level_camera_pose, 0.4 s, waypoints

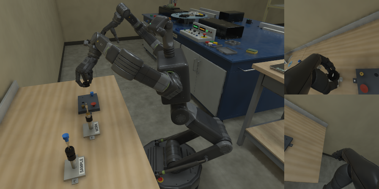R -227 371 1322, 0 100 0, -100 0 6, 96, tips 15 -12 123, 21 106 124, 4 106 125, -13 107 122, -28 104 102. L -292 457 877, 0 100 1, 68 0 73, 27, tips 15 -25 124, 23 -67 125, 6 -68 125, -10 -43 56, -22 -42 51. Camera 1525, -1 52 86, 100 1 0
R443593580500600500400500506096t500500500i500500500m500500500r500500500l500500500 L427614469500600501568500573027t500500500i500500500m500500500r500500500l500500500

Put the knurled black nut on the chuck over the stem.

L433617438500600500569500573012t502487497i499507498m500505498r500499500l501501501
